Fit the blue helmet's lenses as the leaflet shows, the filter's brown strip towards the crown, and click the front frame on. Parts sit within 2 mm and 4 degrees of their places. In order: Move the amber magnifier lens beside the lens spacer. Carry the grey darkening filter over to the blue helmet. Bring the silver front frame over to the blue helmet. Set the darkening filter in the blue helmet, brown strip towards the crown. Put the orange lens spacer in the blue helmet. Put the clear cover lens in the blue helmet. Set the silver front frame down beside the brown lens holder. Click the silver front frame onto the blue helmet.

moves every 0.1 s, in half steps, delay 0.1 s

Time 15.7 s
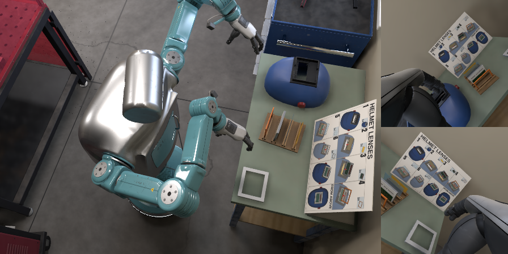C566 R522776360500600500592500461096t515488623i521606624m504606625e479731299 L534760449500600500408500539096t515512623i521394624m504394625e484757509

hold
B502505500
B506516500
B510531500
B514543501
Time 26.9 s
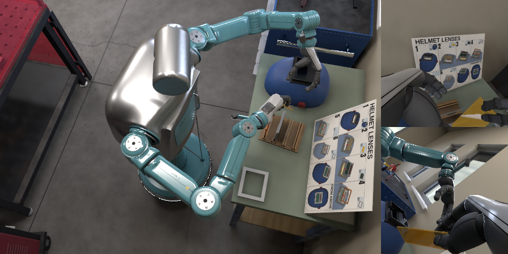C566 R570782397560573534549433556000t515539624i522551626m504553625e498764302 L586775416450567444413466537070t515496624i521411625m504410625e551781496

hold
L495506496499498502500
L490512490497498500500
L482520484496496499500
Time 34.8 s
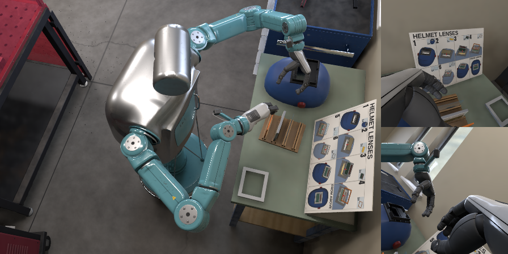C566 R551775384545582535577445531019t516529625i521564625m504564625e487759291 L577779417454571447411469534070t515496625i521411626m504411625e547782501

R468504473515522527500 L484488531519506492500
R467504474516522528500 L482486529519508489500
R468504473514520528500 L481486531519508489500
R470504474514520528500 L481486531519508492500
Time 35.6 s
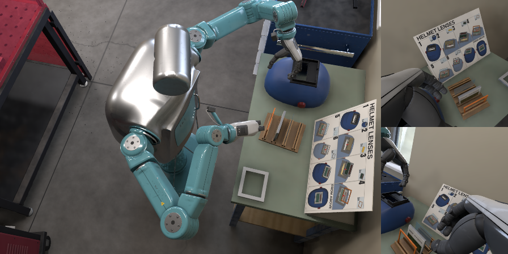C566 R537777373522587545597478494019t516529625i521564625m504564625e478756285 L569774431462589474411472535070t515496625i521411626m504411625e547773504

R468506470514520528500 L482490529517508491500e489468514
R471506472515520529500 L482490529517508491500e488472516
R470506474516520528500 L481488531519506492500e488472516
R468506473515520527500 L481488528519506492500e490470510
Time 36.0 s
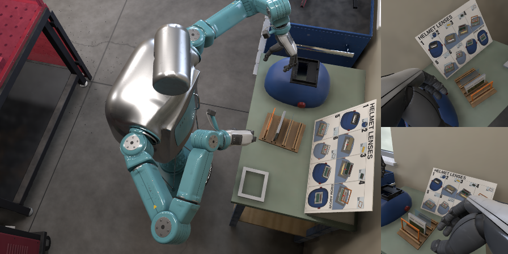C566 R529778367512584552597500478019t516529625i521564625m504564625e472755282 L565772438467594488411473537070t515496625i521411626m504411625e544766507

R468506473513520525500 L482490524516506492500e490476510
R468508476513518525500 L487492520512506494500e492482507
R476506482510514520500 L491494515508504496500e495488504
R485504486506510515500 L494496508505502496500e496494505
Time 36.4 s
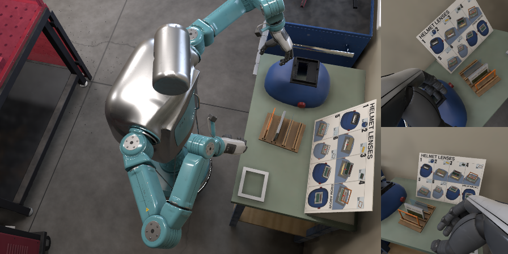C566 R522780362504580560591521465019t516529625i521564625m504564625e465755279 L562770443472596500411474537070t515496625i521411626m504411625e542761510

R492502494 L496498505e496492502
hold
R500500500500500500500
hold
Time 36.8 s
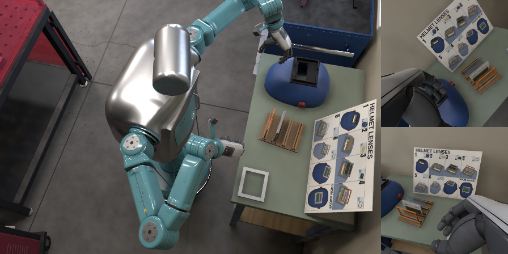C566 R520780361503579561589526463019t516529625i521564625m504564625e463755278 L561770444473596502411475537070t515496625i521411626m504411625e541760511

hold
R493504492499500502500 L505500504
R486508482499498504500 L511500509
R470516464499498507500 L519500517
R454524444499498512500 L530502526
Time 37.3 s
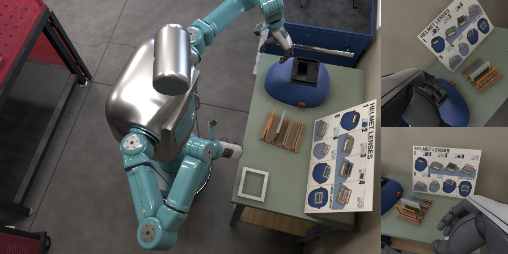C566 R519781359501579561589527463019t516529625i521564625m504564625e461756277 L563770445473596502411475537070t515496625i521411626m504411625e541760511

R445530434498496516500 L540504536503500500500
R439534432498496516500 L546504546
R440534431498496516500 L549506551
R438532429497496518500 L551506552
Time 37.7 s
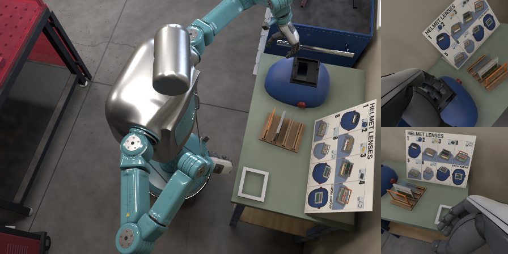C566 R508787346493580560587535464019t516529625i521564625m504564625e442762274 L571771453473596502411474537070t515496625i521411626m504411625e538761513

R439530428497496518500 L552506553
R441530429495496516500 L552504553501500498500
R440532433497496518500 L551504552
R441536436498496516500 L549504548
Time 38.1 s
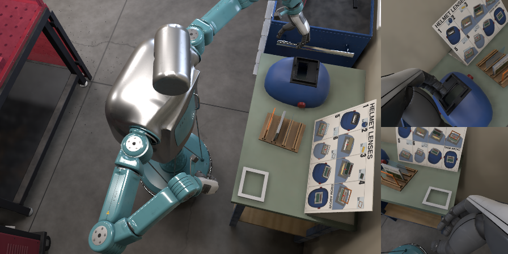C566 R494794330481579558583544466019t516529625i521564625m504564625e421765276 L582772464473596502411474537070t515496625i521411626m504411625e536763516

R440546441498494516500 L549504548
R440554446498494519500e444504523 L550504549504502498500
R442562450500494520500e456506521 L552504550
R444566452500494520500e460504519 L553504549
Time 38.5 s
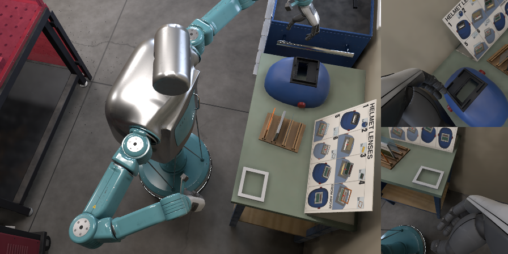C566 R480803318470577557578554468019t516529625i521564625m504564625e405765281 L593772475473596503411474538070t515496625i521411626m504411625e537763515

R440570453498494519500 L552504548
R439570455498494519500 L552504548
R439570455500494520500 L552504548
R440570453500494520500 L552506548
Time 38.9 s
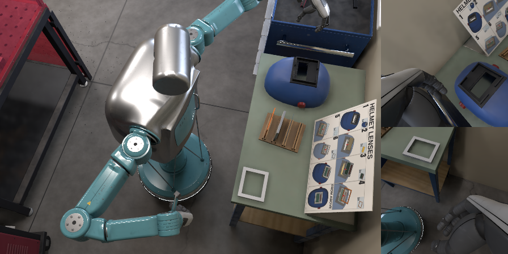C566 R467818308457571555571565472019t516529625i521564625m504564625e398765286 L604773485473596504411474538070t515496625i521411626m504411625e541762511

R443566456499494517500 L545506543502500497500
R446558458498494516500 L539504535
R457544467497496513500 L528502526
R473530479498498509500 L518502516
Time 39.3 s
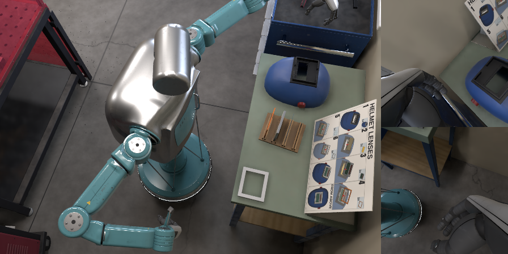C566 R454831298445564554562574475019t516529625i521564625m504564625e396764287 L614775495474596504411474538070t515496625i521411626m504411625e546758505

R487516490499498504500 L511500509
hold
hold
hold
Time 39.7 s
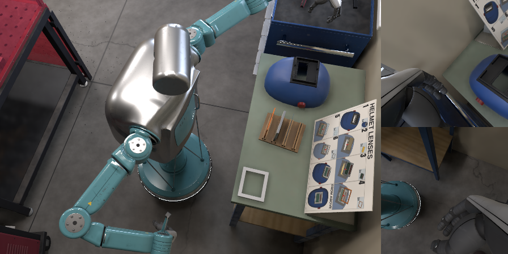C566 R450836295442562553559577476019t516529625i521564625m504564625e396763287 L617775497474597505411475538070t515496625i521411626m504411625e547757502

R507500498498500496500 L489500501500500503500
R515500497496500489500 L476502499499500504500
R525500497492500481500e485508509 L457504500498498506500
R534502496488500473500e483506512 L442506503498496509500e466514547
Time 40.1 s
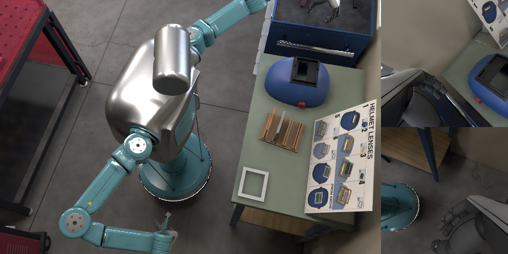C566 R452836295444565552562574475019t516529625i521564625m504564625e396763287 L614775497473596505411473538070t515496625i521411626m504411625e546758504

R541504493487500467500 L428506505497496513500
R540504491486500466500 L419506503496496515500
R543504490486500466500 L418508502495498514500
R543504490486502466500 L418508502495498514500
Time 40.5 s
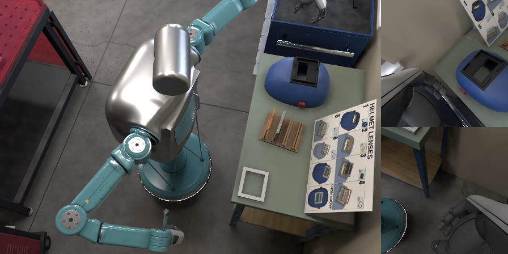C566 R460837293460580545577556469019t516529625i521564625m504564625e392764289 L599776497466594503413467536070t515496625i521411626m504411625e537762515

R543506490487502465500 L419508503495496516500
R541506489487500465500 L419510503495496516500
R541504489486500466500e487510510 L418510502495496516500
R542506492486500466500 L416510504496496515500
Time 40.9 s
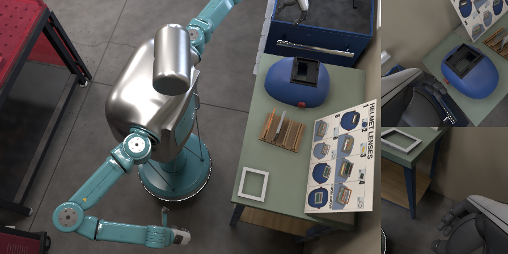C566 R470839290482592536588531464019t516529625i521564625m504564625e390764292 L581778498456590499416459535070t515496625i521411626m504411625e526764524

R539512492487500467500 L419516503496496515500
R534520496489498469500 L423522501496496515500
R522540504495494471500 L432534500498498516500
R509558512501490476500 L440542499501498516500
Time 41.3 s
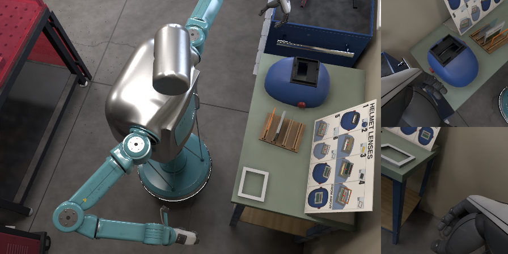C566 R480841288504596527592506462019t516529625i521564625m504564625e389766292 L564781498447585496419451533070t515496625i521411626m504411625e511763531

R501552511501492486500 L461534498501500511500e467504510
R498532506501496493500e518494486 L481520498501500506500
R498522506501496496500 L492514501500500503500
R498520506501496496500 L492514501500500503500
